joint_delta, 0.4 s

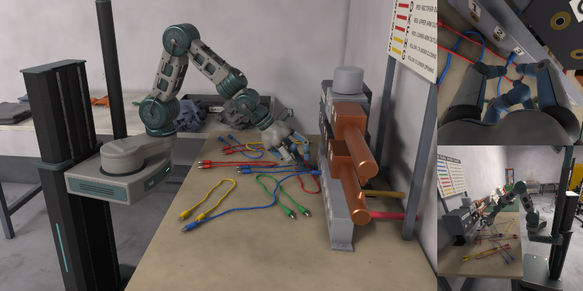R joints -64 65 15 123 -7 2 83, 624 178 77, 65 10 -76, 15 -99 0, 25, tips 0 -22 158, 29 0 157, 0 22 158, 23 0 98. Torso joints 556. Base. Camera 800 -962 601, -35 86 -38, 93 36 -2

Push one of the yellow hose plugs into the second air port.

R522463501397676693695501t500500500i500500500m500501500r500500501 B500500500
